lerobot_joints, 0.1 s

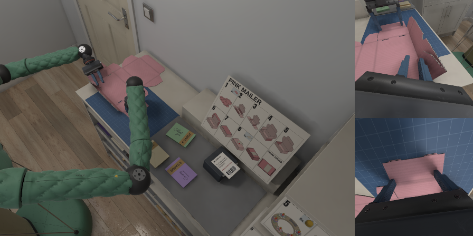R joints 67 34 -76 94 77 -83 -38, 812 -78 16, -1 17 -99, -100 -8 0, 100. L joints 37 42 -39 93 112 -78 89, 755 182 40, -19 -86 -47, -90 34 -27, 24. Torso joints 733. Base. Camera 365 -914 1253, 38 41 -83, 74 -68 0
{"right_j1.pos": 66.9, "right_j2.pos": 33.9, "right_j3.pos": -76.3, "right_j4.pos": 93.5, "right_j5.pos": 76.7, "right_j6.pos": -83.5, "right_j7.pos": -38.0, "right_grip.pos": 91, "left_j1.pos": 36.7, "left_j2.pos": 42.0, "left_j3.pos": -38.7, "left_j4.pos": 93.1, "left_j5.pos": 112.0, "left_j6.pos": -78.4, "left_j7.pos": 88.8, "left_grip.pos": 22, "t1.pos": 733.5, "forward.pos": 0.0, "left.pos": 0.0, "turn_left.pos": 0.0}

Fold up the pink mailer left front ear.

{"right_j1.pos": 66.5, "right_j2.pos": 33.8, "right_j3.pos": -76.4, "right_j4.pos": 93.3, "right_j5.pos": 76.6, "right_j6.pos": -83.0, "right_j7.pos": -38.1, "right_grip.pos": 91, "left_j1.pos": 36.4, "left_j2.pos": 42.1, "left_j3.pos": -38.5, "left_j4.pos": 93.1, "left_j5.pos": 112.2, "left_j6.pos": -78.4, "left_j7.pos": 88.5, "left_grip.pos": 22, "t1.pos": 733.0, "forward.pos": 0.0, "left.pos": 0.0, "turn_left.pos": 0.0}
